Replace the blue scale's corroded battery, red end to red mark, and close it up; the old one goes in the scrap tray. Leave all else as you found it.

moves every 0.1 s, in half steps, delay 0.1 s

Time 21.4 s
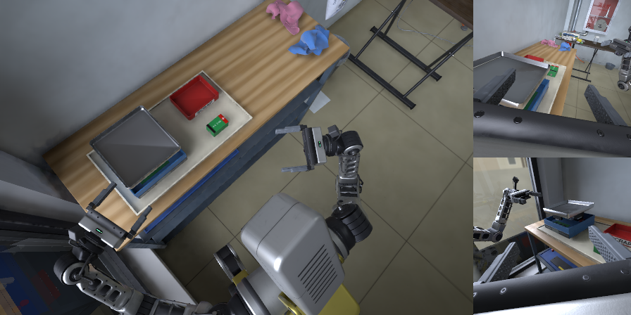C571 R547685316401507489488490599110e628746306 L444685281552511585585506448110e448734201

hold
R500496500 L500496500
R500486500e500486500 L500486500e500486500
R500474500e499474497 L500474500e501472498
R500462500e501462498 L500462500e500462500
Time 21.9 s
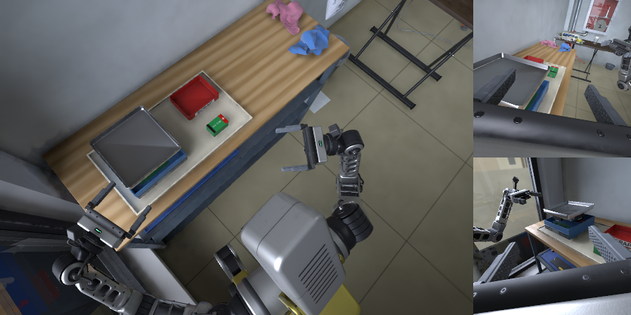C571 R547682317401507489488490599110e628744306 L444683281552511585585506448110e448733201

R500454500e502454505 L500454500e497456501
R500450500e500452509 L500450500e497454503
R500454500e500456504 L500456500e497458501
R500460500e500460500 L500460500e500460500
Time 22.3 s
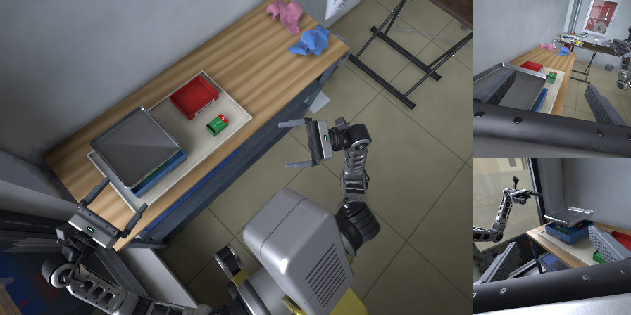C571 R547672316401507489488490599110e628735307 L444672281552511585585506448110e447723201

R500462500e501462498 L500460500e500460500
R500460500e500460500 L500460500e500460500
R500460500e500460500 L500460500e500460500
R500460500e498462499 L500462500e500462500
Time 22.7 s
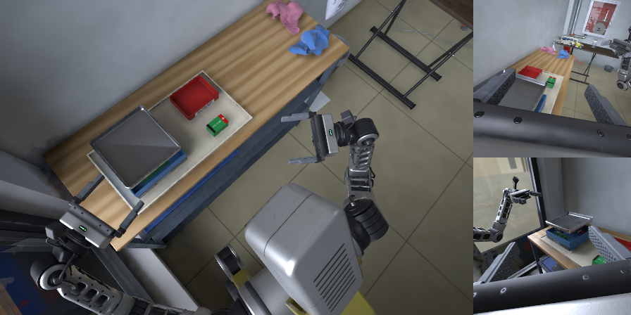C571 R547663316401507489488490599110e628726307 L444663281552511585585506448110e447714201

R500460500e500460500 L500460500e500460500
R500460500e500460500 L500460500e500460500
R500462500e501462498 L500460500e500460500
R500464500e499464497 L500464500e503462499
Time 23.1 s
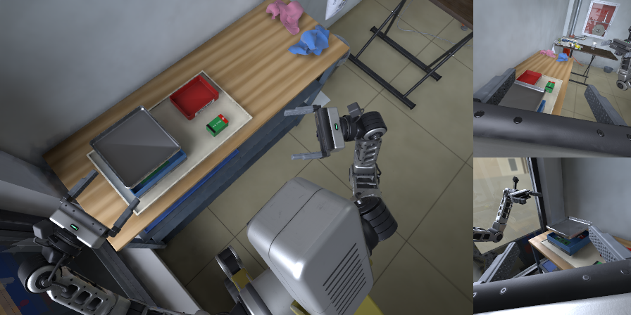C571 R547654316401507489488490599110e628717308 L444654281552511585585506448110e447705201

R500468500e499466493 L500468500e503466497
R500476500e499474488 L500476500e505472498
hold
hold
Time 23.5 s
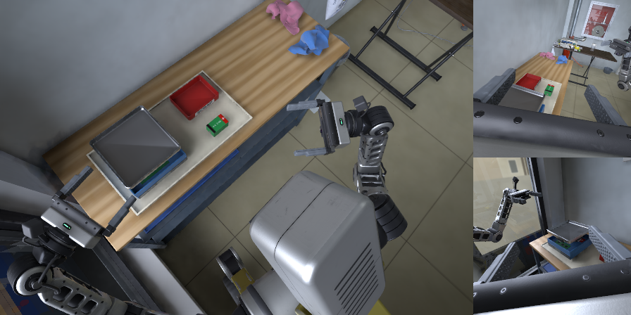C571 R547648316401507489488490599110e628709306 L444648281552510585585506448110e448698201

hold
hold
hold
hold
B500500493
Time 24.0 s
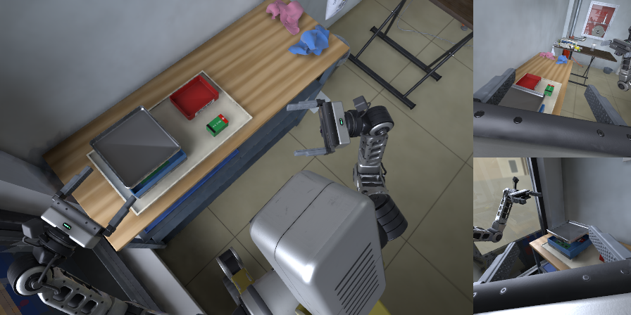C571 R547648316401507489488490599110e628709306 L444648281552511585585506448110e448698201

B500500481
B500500467
R502500501 L501500503 B500500454
B500500443
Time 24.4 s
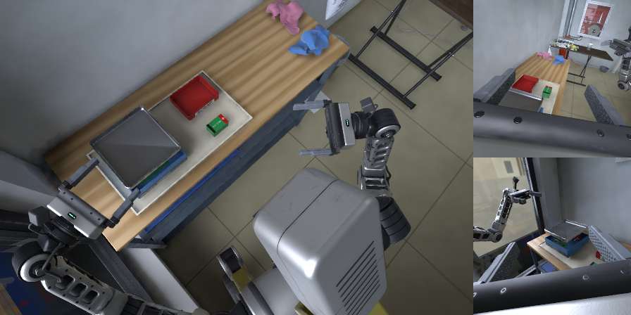C571 R552648317400507494493490599110e632709302 L447648287556511582582506443110e447698207

R502500501 B500500435
L502498501 B500500430
B500500429
B500500430
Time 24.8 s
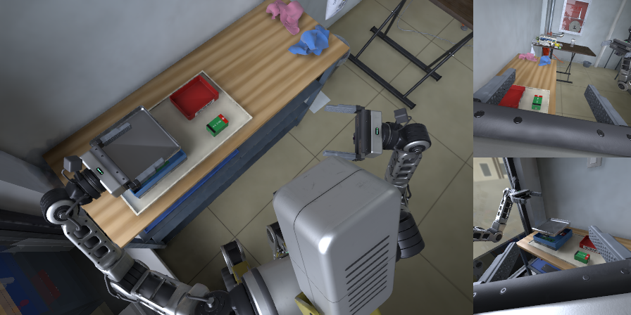C571 R571648317401507514513490599110e647709287 L462648308571511570569506428110e446698230

L500500500 B500500435
B500500442
B500500452
L498500499 B500500464
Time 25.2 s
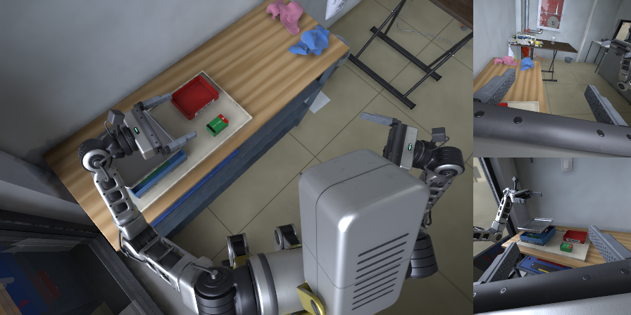C571 R590648313406507533533490594110e658709268 L482648327584511554553506416110e451698253

B500500479
L496500498 B500500492
R497500501 B503500500
B505500502
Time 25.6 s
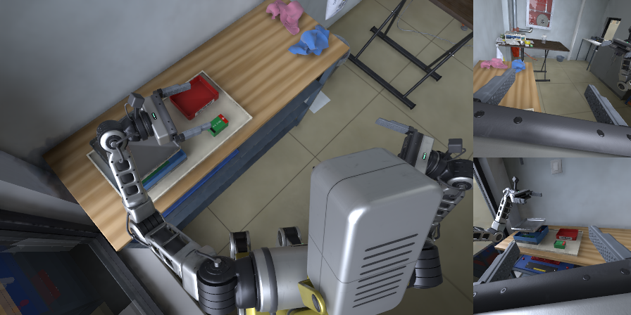C571 R597648311409507540540490591110e661709261 L490648332587511547547506412110e453698261

R499500502
hold
B501500500
B502500501
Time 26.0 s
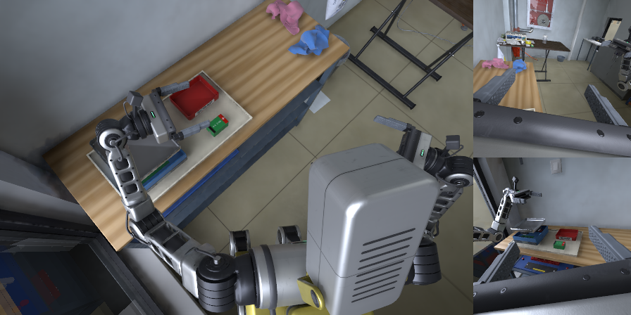C571 R596648312409507540539490592110e661709262 L489648333587511548547506412110e453698262

B504500501
B505500501
B505500502
B506500502
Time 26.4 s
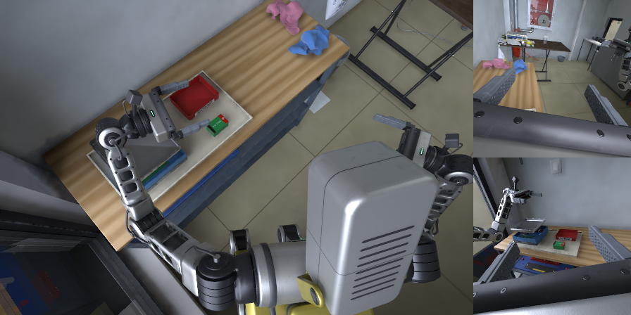C571 R596648314408507540539490592110e661709264 L488648334587511548548506412110e453698263

B507500502
B508500502
B508500502
B509500502
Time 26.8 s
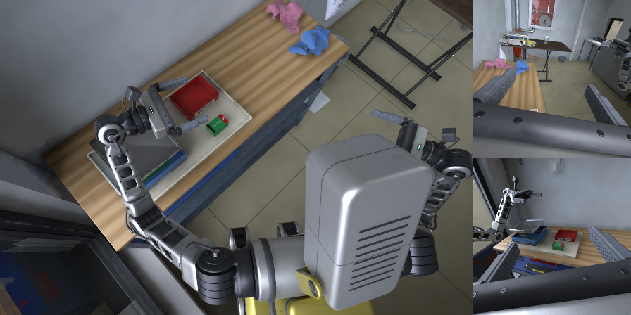C571 R595648317408507539538490592110e660709268 L487648337587511549548506413110e452698265

B509500503
B510500503
B510500503
B510500503
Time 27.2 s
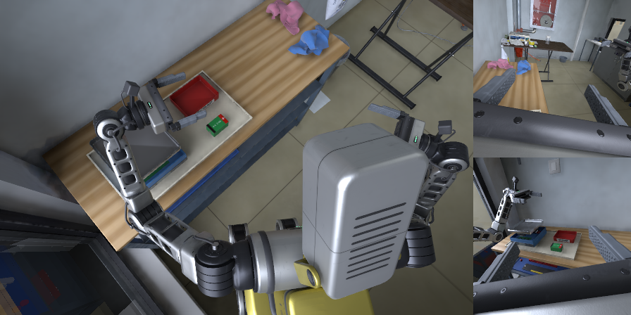C571 R594648321408507538537490592110e659709273 L486648340586511549549506413110e451698268

B510500503
B511500503
B511500503
B510500503
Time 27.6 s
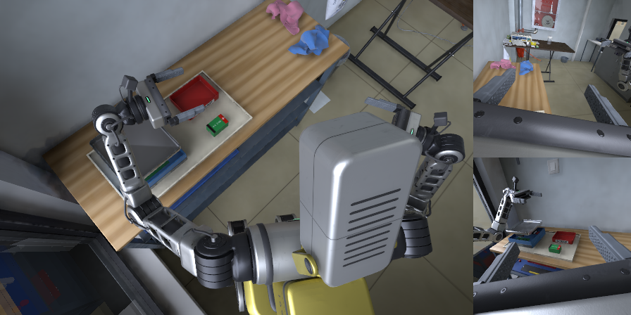C571 R592648326408507537537490593110e658709278 L485648344586511550550506413110e450698272

B510500503
B509500503
B509500502
B508500502
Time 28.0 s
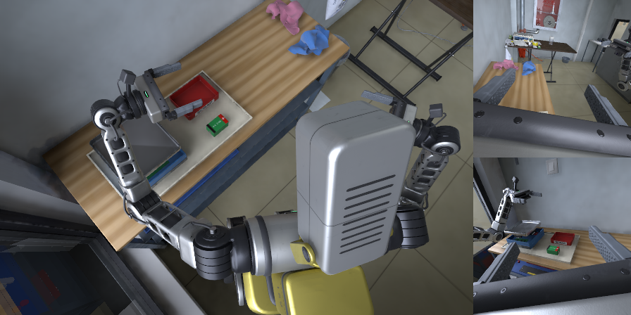C571 R591648331407507536536490593110e657709284 L483648348585511551551506414110e449698275

B508500502
B507500502
B506500502
B505500502
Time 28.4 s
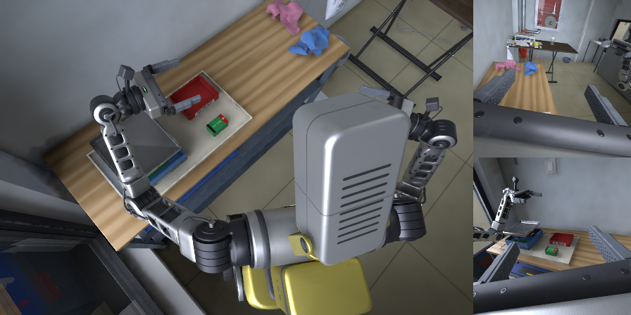C571 R590648335407507536535490593110e657709288 L482648351585511551551506414110e449698278

B505500501
B504500501
B503500501
hold
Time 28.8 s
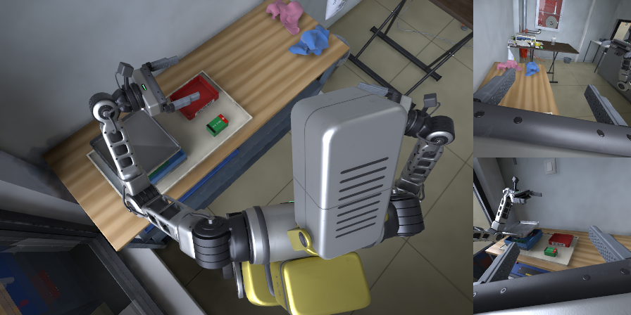C571 R589648337407507536535490593110e656709290 L481648353585511552551506414110e448698280

hold
hold
B501500500
hold
B502500501
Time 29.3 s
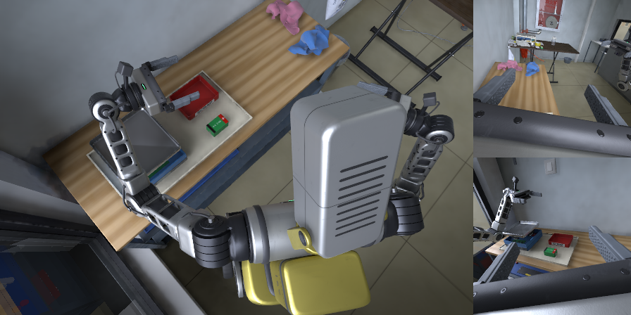C571 R589648337407507535535490593110e656709291 L481648353585511552552506415110e448698280

B503500501
B503500501
B503500501
L501500498 B503500501
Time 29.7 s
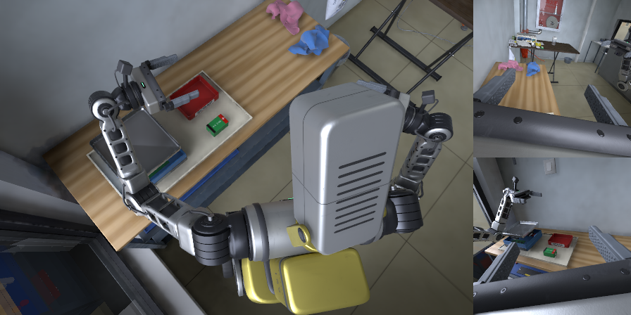C571 R589648339407507535534490593110e656709292 L480648354585511552552506415110e448698281

B504500501
B505500501
B505500501
B505500501
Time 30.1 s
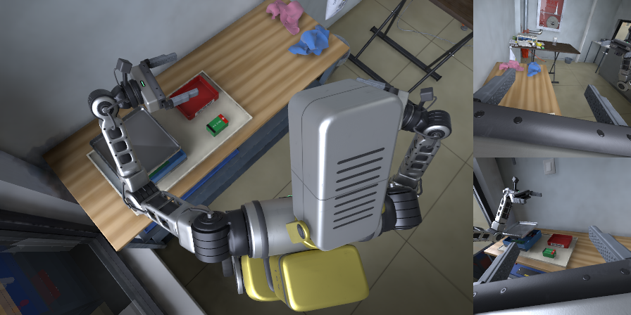C571 R588648341407507535534490593110e655709294 L480648356585511552552506415110e447698282

B505500501
B505500502
B505500502
B505500501
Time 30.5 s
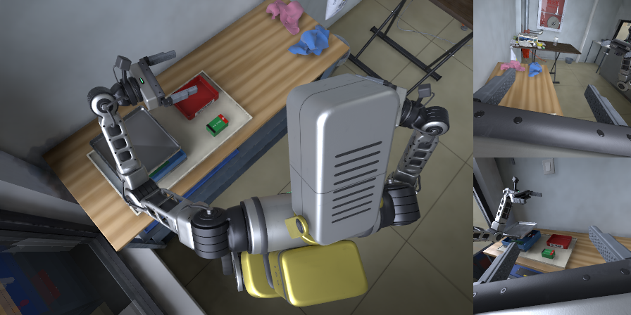C571 R587648343406507534534490594110e655709297 L479648357584511553552506415110e447698284

B505500501
B505500502
B505500502
B505500501
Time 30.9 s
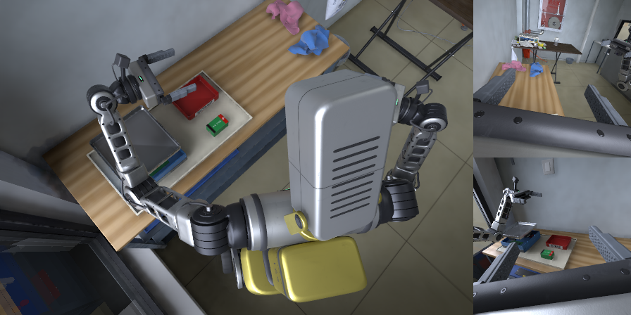C571 R587648345406507534533490594110e654709299 L478648359584511553553506415110e446698286

B493500498
B485500497
B489500498
hold
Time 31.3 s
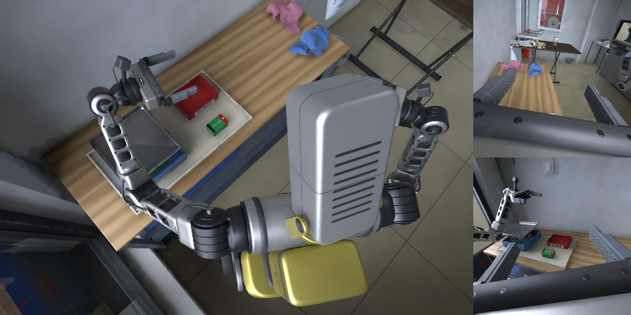C571 R588648341406507534534490594110e655709297 L479648356584510553552506415110e447698284

L498506508
hold
hold
hold
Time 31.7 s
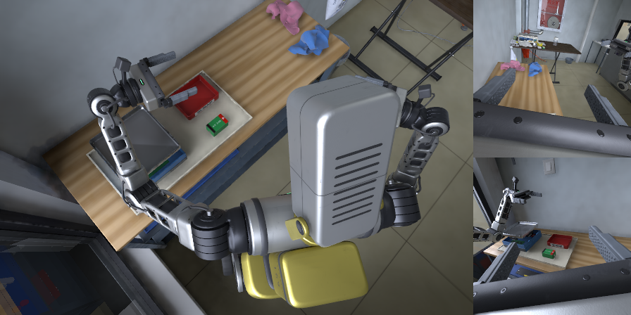C571 R587648342406507534534490594110e655709296 L479648356584510553552506415110e447698283

hold
hold
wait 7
B500500503
B500500512
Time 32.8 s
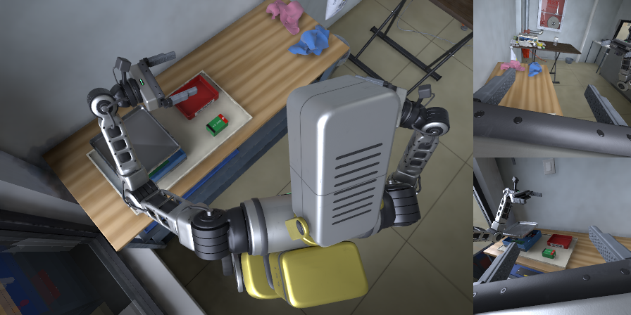C571 R587648342406507534534490594110e655709296 L479648356584511553553506415110e447698283

B501500526
L498500499 B501500540
R497500501 B501500552
L499500497 B502500562
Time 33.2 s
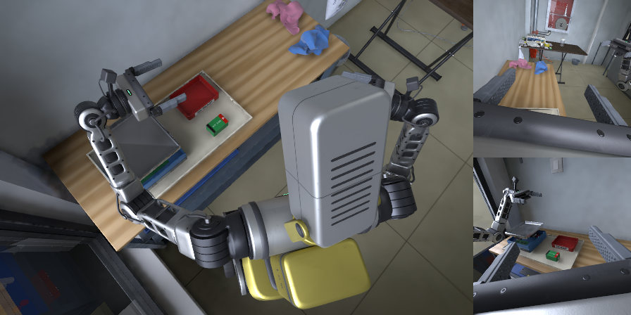C571 R579648345404507525525490596110e651709304 L469648349579511561560506420110e445698275

L499500497 B502500568
B502500571
L498500499 B502500571
B502500568
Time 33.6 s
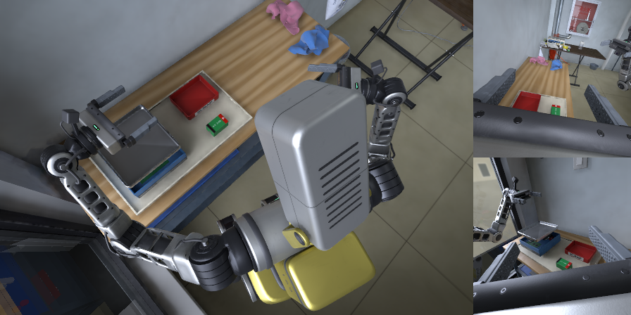C571 R558648348400507504504490599110e638709323 L450648329564511576576506435110e442698252

B501500561
L502500501 B501500552
B501500541
L501500503 B501500528
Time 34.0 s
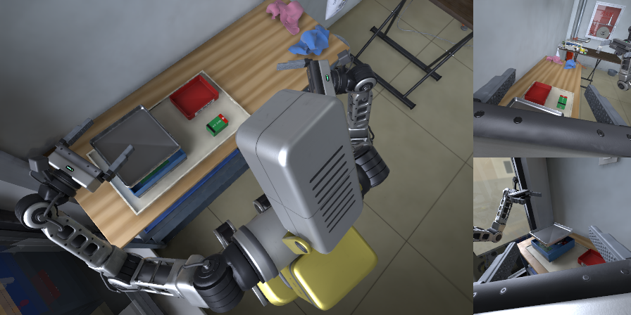C571 R540648347401507486486490598110e623709337 L438648309550510586586506450110e444698231

L501500503 B500500513
R502500501 L503500503
hold
hold
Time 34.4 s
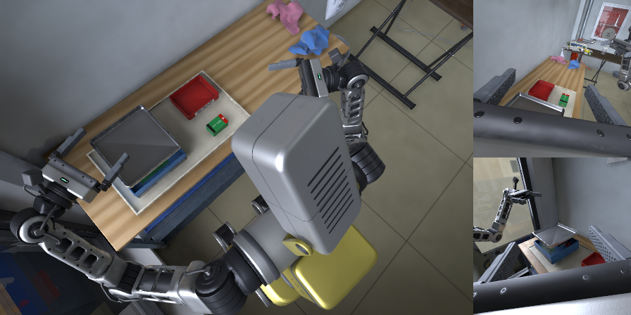C571 R537648347402507483482490598110e618709341 L436648305547511588588506453110e445698225

R500500500
hold
hold
R473504505499506497500 L499520513487488499500
R443508514496510494500 L496540522473476496500
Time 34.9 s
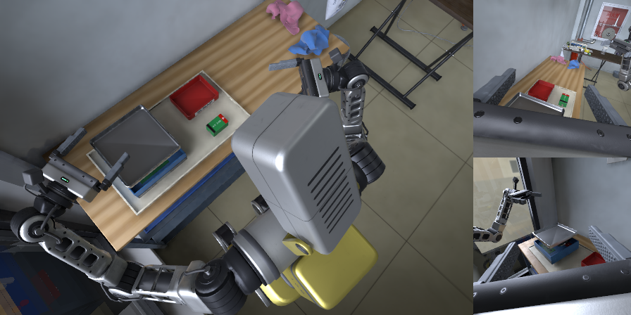C571 R536648347402507484483490598110e618709341 L436649305545512588588506454110e445698225

R417510519493516490500 L494546523469470497500
R398514526492522490500e462464553 L493546519469468497500
R390514529492524488500e433470555 L492546514469466495500
R387514530492524488500e410476547 L489544510471464496500
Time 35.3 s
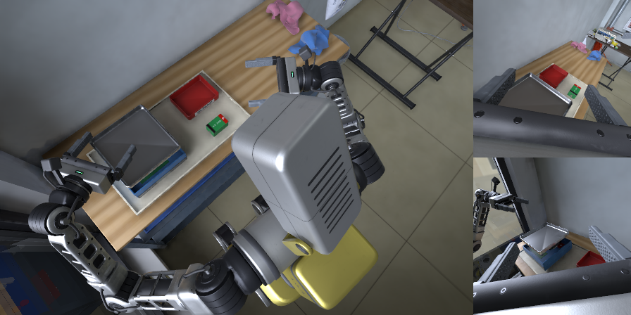C571 R517651352401514496495496600110e614703349 L435659310525532591597494476110e444696219

R387514530492526490500e396482534 L488542503473464496500
R388514528492528490500e385486520 L488540497473462496500
R387516521492528490500 L488536492475462497500
R389518513490530489490 L488532488477462498500e491486496
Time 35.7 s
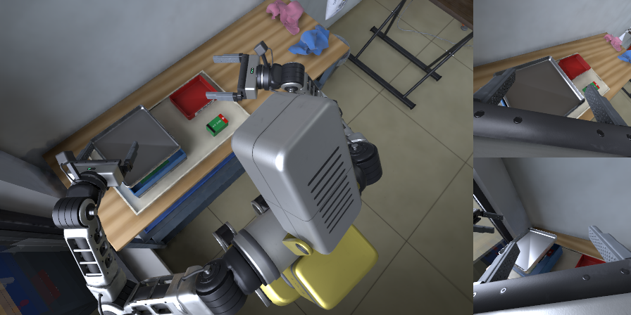C571 R492654358404523514515502599110e592699357 L432668311500551586599490506110e443692214

R403526500489530482500 L488530483477460498500e491488500
R421536486487528476478 L488526479478460499500
R437544473485528471500 L490522473480460500500
R449548463484526468487e417460484 L492520470482458501500
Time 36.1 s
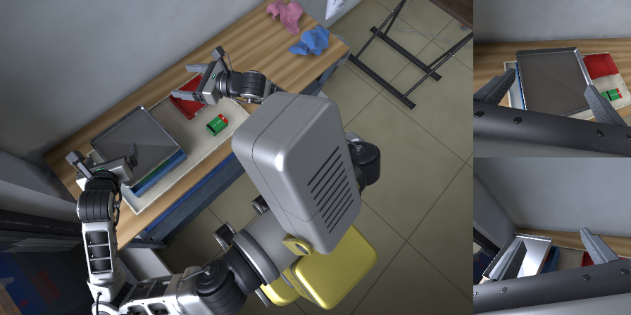C571 R472661357413539531536508593086e568694355 L429675307476564573593493537110e441689214

R459546455484526468500e429446492 L493516466482458501500
R468542450486528469486e433438489 L496510465484460501500e488478512
R472538445487528470500e431434482 L499504478491476500500e491482505
R475540444487528470491e435436474 L500502491497492501500e496492498
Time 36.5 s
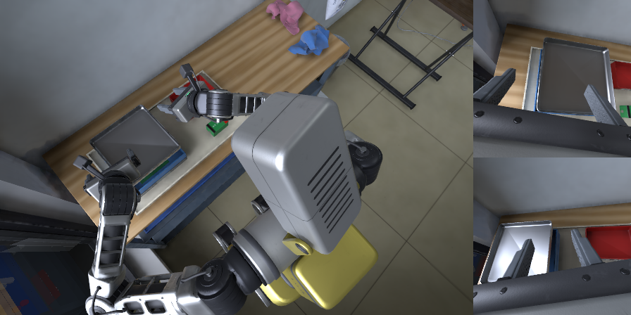C571 R463671347433562541557507582059e551684353 L428678300456572554577500564110e439685216

R476548452488526473500e446446473
R479554464490522478500e459458475 L499500502
R482558487495512487500e485476493
R484556506e505490509
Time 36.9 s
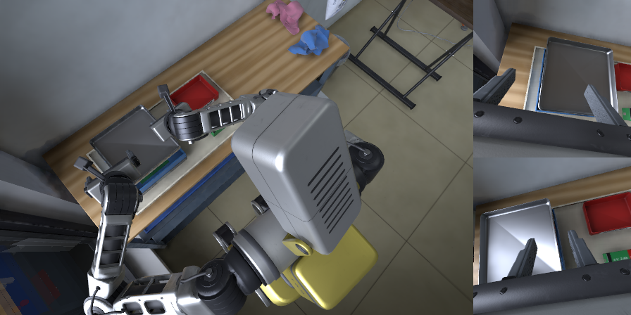C571 R458682338454576546572500570050e539672347 L428678299455572553576500565110e438684216

R491536509e510496511
hold
R500500500
hold
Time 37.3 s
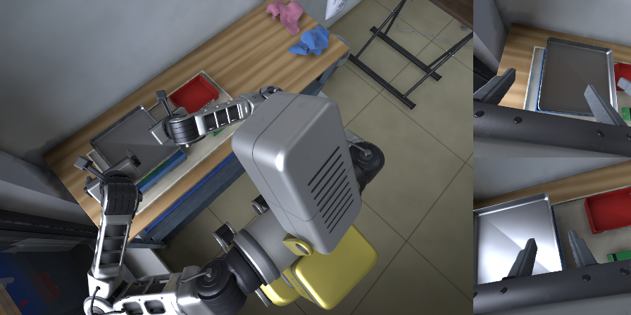C571 R456688339455576546572500570050e540670348 L428678299455572553576500565110e438684216

hold
hold
R490516508500500500497e501496503
R481534518500500500494e502490505
R476542524
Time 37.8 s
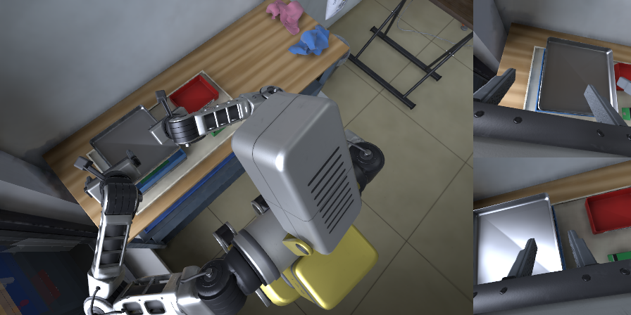C571 R455690340455576546572500570047e540670349 L428678299455572553576500565110e438684216

R477542520
R483538512
R492530507
R496526505
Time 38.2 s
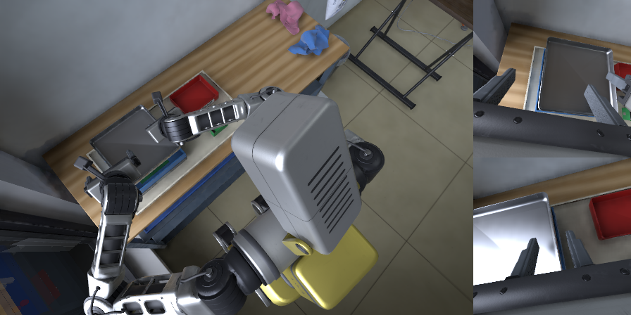C571 R451699344455577546572500570044e540671348 L428678299455572553576500565110e438684216

R498524504498500499500
R498516499
R500506500
hold
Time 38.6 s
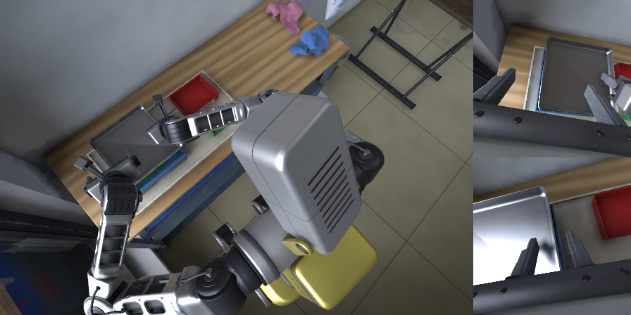C571 R450704345455577546572500570044e540673348 L428678299455572553576500565110e438684216

R500500500500500500460
R500500500500500500460
R500500500500500500467
hold
